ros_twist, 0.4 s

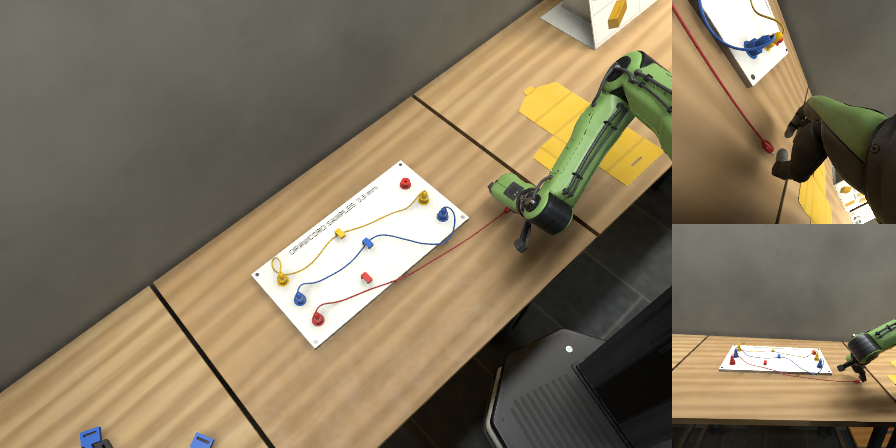R 96 -456 33, -48 -18 -86, 30 -95 3, 11, tips 17 28 107, 17 66 108, 6 43 74, -10 40 66. Base. Camera 684 17 1104, -16 -48 -86, -91 41 -6

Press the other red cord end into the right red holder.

twist: {linear: {x: -0.008, y: 0.004, z: -0.002}, angular: {x: -0.01, y: -0.01, z: -0.06}}
gripper: {position: 0.011}
thumb: {thumb_x: 0.000, thumb_y: 0.000, thumb_z: 0.000}
index: {index_x: 0.000, index_y: 0.000, index_z: 0.000}
middle: {middle_x: 0.000, middle_y: 0.000, middle_z: 0.000}
ring: {ring_x: 0.000, ring_y: 0.000, ring_z: 0.000}
cmd_vel: {linear: {x: 0.000, y: 0.000}, angular: {z: 0.000}}
